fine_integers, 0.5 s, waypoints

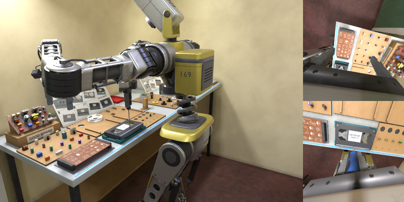R 240 64 967, 0 0 -100, 36 -93 0, 25. L 324 375 1042, 0 0 -100, 100 0 0, 110. Base. Camera -421 881 1304, 52 -80 -30, -84 -54 -2
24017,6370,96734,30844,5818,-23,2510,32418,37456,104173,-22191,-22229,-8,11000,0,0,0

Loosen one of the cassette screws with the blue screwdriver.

24075,6402,96322,30043,-9148,-29,25,32410,37467,104171,-22190,-22231,-7,11000,1,-1,0
